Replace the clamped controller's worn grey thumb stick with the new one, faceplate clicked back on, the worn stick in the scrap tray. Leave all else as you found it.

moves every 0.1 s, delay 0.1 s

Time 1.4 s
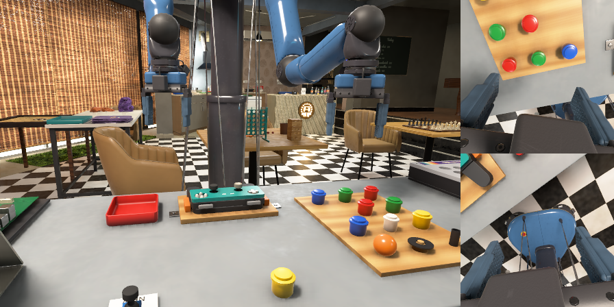C513 R461525444500600500402500520094e442490517 L572526417500600500402500520094e550488491

hold
R498496500498498500500
R496489500494496500500
R492479501489492499500
R487468502483487499500
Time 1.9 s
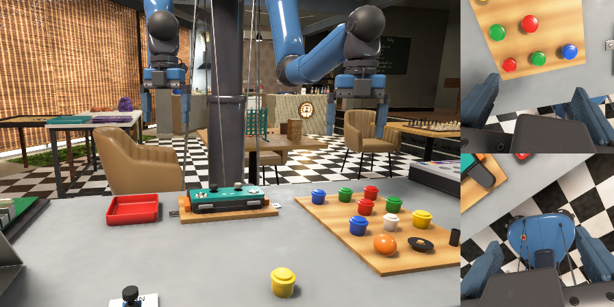C513 R460522444500600494401501515094e442490519 L572527417500600500402500520094e550488491

R483461502478483499500
R482458502475481499500
R483459501475481499500
R485460501476482499500
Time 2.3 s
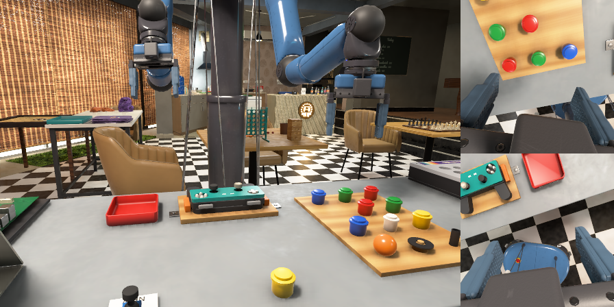C513 R453505444509592462401504488094e437493531 L572526417500600500402500520094e550488491

R489467502481486499500
R493478501487491499500
R497488500493495500500
R499495500
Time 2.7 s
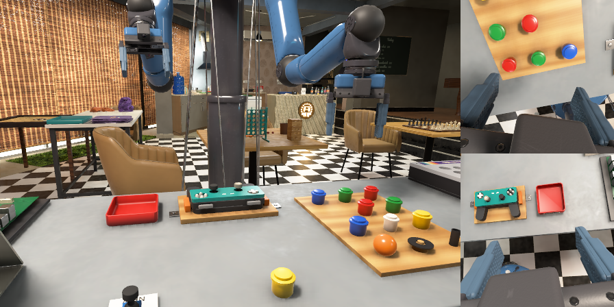C513 R448493445519580443405500469094e435494541 L572526417500600500402500520094e550488491

hold
R500501500500500500500
hold
R500500501500500500460 L500499501500500500481
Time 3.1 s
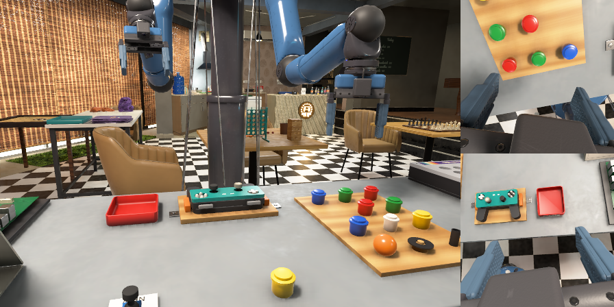C513 R448492445519579442405500468094e435494541 L572526417500600500402500520094e550488491

R499502501500500500460 L496500503
R498507502500500500460 L491501506
R495514505503503499460 L483504510500503500500
R492520508508509499465 L475506513500508500500
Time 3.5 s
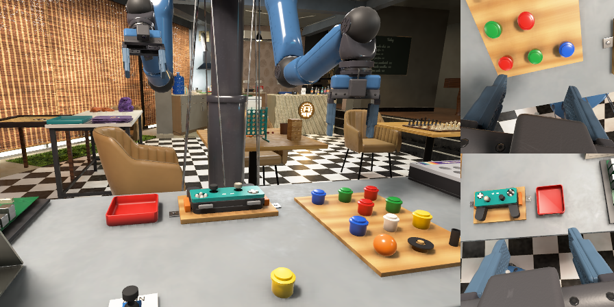C513 R448494445519580443405500469070e435494543 L570527419500600500402500521075e549488493

R489529512512515499500 L465508518500515500500
R487538516516519499500 L455508521500523500500
R486543518519521499500 L450510524500527500500
R486543518519521498500 L449512526500528500500
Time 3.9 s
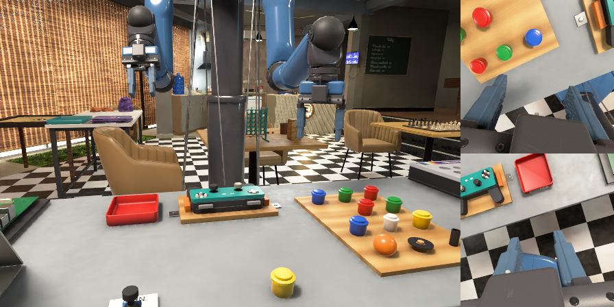C513 R443509451508590457400506493042e435494546 L553530427500600500412501547075e544492502

R487543518519522498500 L449513527500529501500
R488543519519522499500 L448512528500529501500
R488540518518520499500 L448512528501529500500
R489534517516518499500 L448512528501528500500
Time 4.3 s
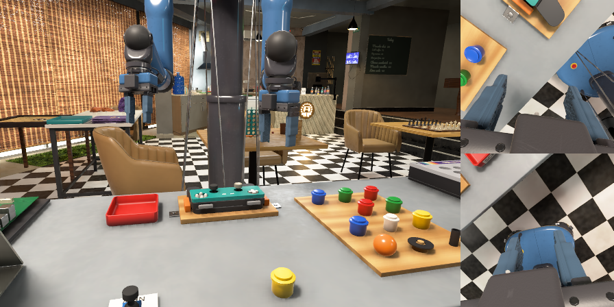C513 R437528459500599483404505528042e435494545 L530536439501600499440501580075e539494515

R491525513512514499500 L448512527500528501500
R494516508508509499500 L448512526500529501500
R497508504504505500500 L449512527500529501500
R499503502 L450513528501529501500
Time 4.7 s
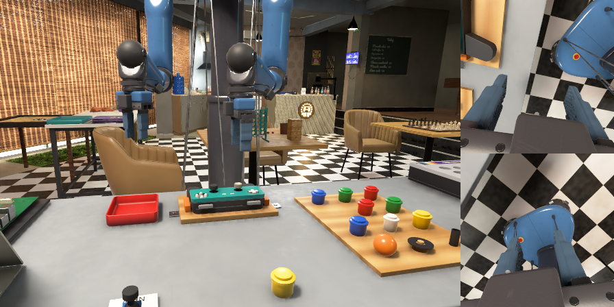C513 R434538464500600500411500546042e435494543 L507541450501600499479501598075e539494522

L451514529501528501500
L451512527500528501500
L453510525500527501500
L456509523501524501500
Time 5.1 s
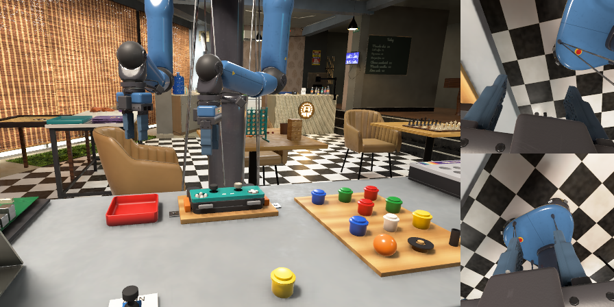C513 R434538464499600500411500546042e435494543 L485547463501600499522501597075e539494522

L465507518501518501500
L476505511500512501500
L487502506500507501500
L495501502
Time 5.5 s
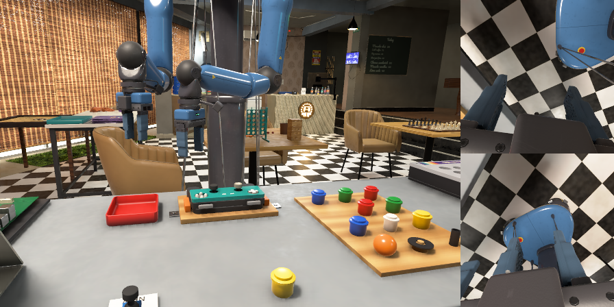C513 R433538464500600500411500546042e435494543 L472550470500600500545500589075e535494520

L499500500
hold
hold
B501499502
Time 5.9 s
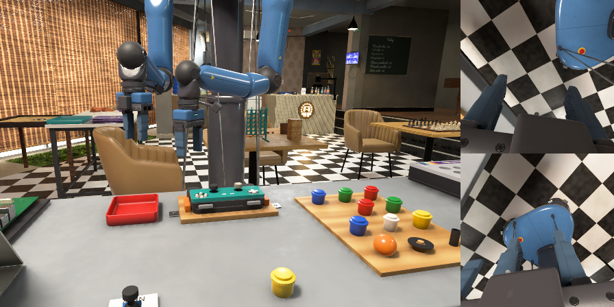C513 R434538464500600500411500546042e435494543 L471550470500600500546500589075e534494520

B505497507
B510495514
B515492520
B520489526
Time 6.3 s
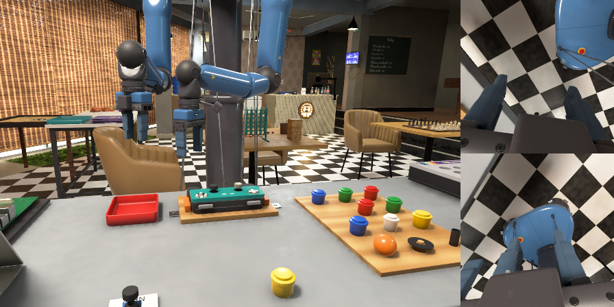C513 R434538461499600499410500543042e433494540 L472550467499600500544501590075e533494519

B524487533
B528485538
B532483543
B535482547
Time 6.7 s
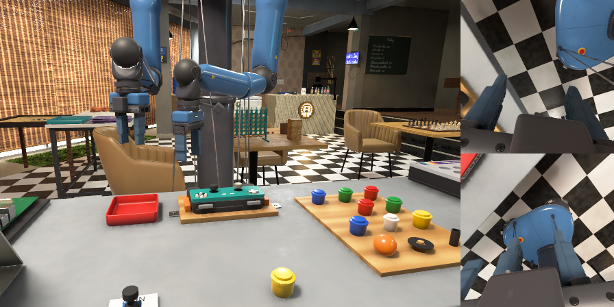C513 R436538445500600500406500534042e428494525 L473550455500600500534500594075e529494514

B536481550
B538481552
B540480554
B540480555
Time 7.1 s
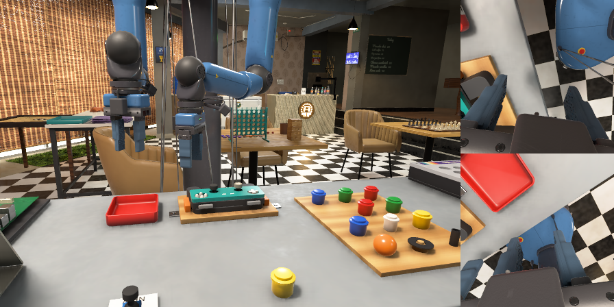C513 R443538423500600500402500519042e422494501 L478550439500600500519500598075e524494506

B540479554
B539480552
B537481551
B535482548
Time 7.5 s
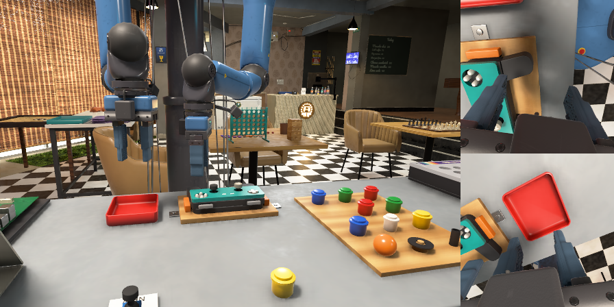C513 R454538401500600500400500502042e420494474 L485550422500600500502500600075e520494496

B532483544
B529485540
B525487535
B521488529
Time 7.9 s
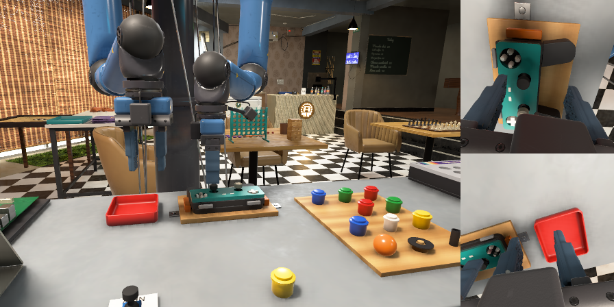C513 R465538385500600500401500489042e422494453 L493550410500600500489500599075e518494487

B516491522
B511494515
B506496509
hold
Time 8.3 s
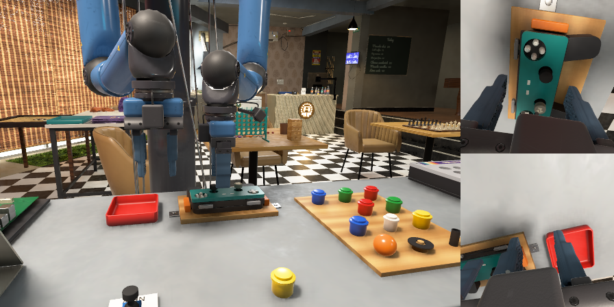C513 R471539377500600500401500483042e424494441 L498550405500600500483500599075e517494483

hold
hold
hold
hold
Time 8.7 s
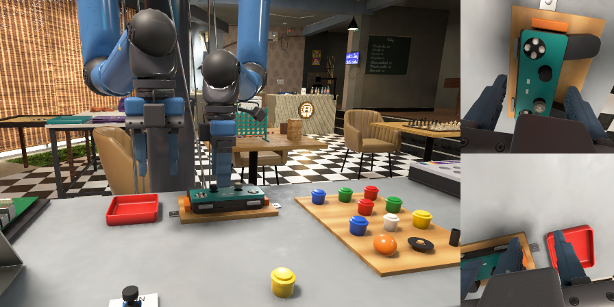C513 R471538378500600499402500483042e424494440 L498550405500600500483500599075e517494483

hold
B500500502
B501501509
B502501515
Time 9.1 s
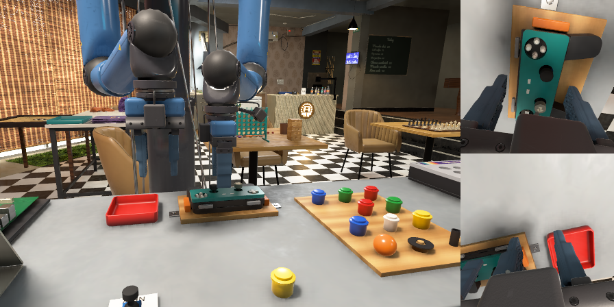C513 R471538378500600500402500482042e424494440 L498550405500600500482500598075e517494483

B502501513
hold
hold
hold
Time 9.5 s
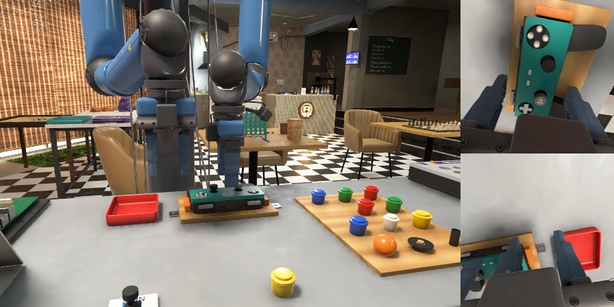C513 R476538378500600500402500479042e426494439 L501550406500600500479500598075e518494484

hold
hold
hold
hold
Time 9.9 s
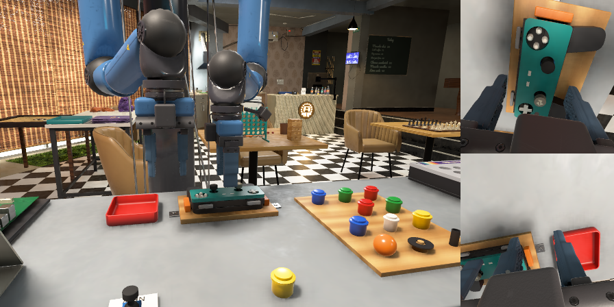C513 R475538378500600500402500479042e426494439 L501550406500600500479500598075e518494484

L501501500
L500502500
hold
hold
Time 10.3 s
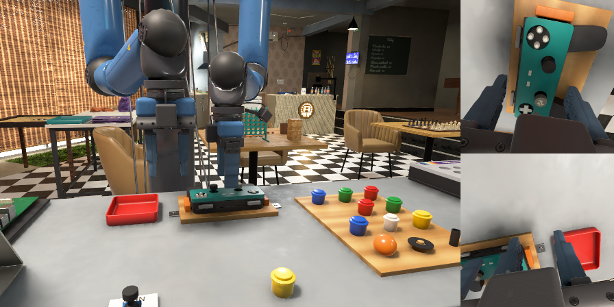C513 R475538378500600500402500479042e426494439 L501551406500600500479500598075e518494484

L500500500
hold
L500501500
L500504501
L500509501
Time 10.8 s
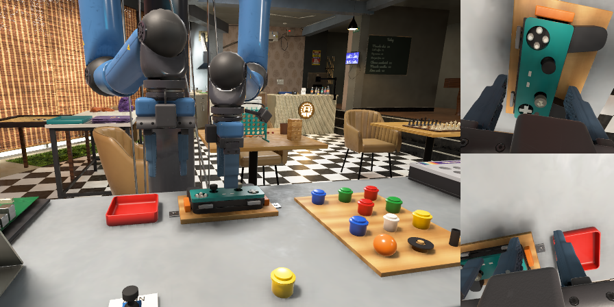C513 R475538378500600500402500479042e426494439 L501551406500600500479500598075e518494484

L501512501500499500500
L501513500
L500511501
L500507501
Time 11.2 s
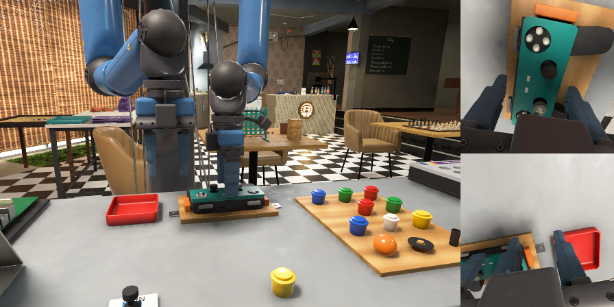C513 R475538378500600500402500479042e426494439 L501556406500600500479500598075e518494484

L500504500
L500503499
hold
hold
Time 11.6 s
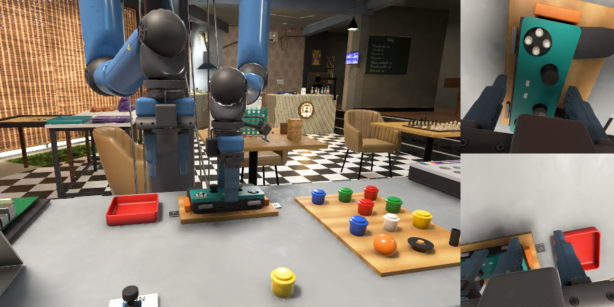C513 R475538378500600500402500479042e426494439 L501558406500600500479500598075e518494484

L500500500500500500460
L500500500500500500460
L500500500500500500460
hold
L500499500500500500460
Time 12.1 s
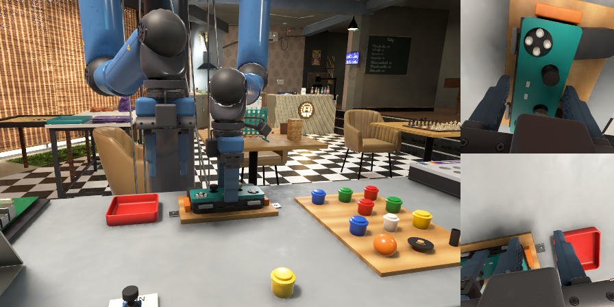C513 R475538378500600500402500479042e426494439 L501558406500600500479500598061e518494484

L500499499499500500490
L500499499499500500490
L500499499499500500490
hold
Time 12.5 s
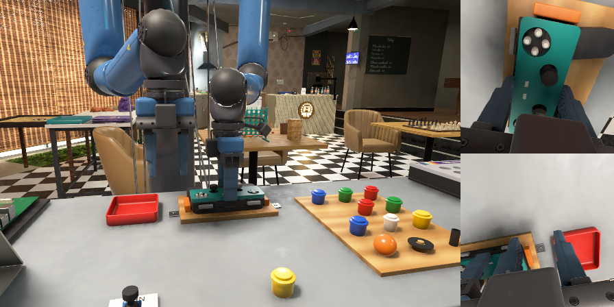C513 R475538378500600500402500479042e426494439 L501558406500600500479500598057e518494484

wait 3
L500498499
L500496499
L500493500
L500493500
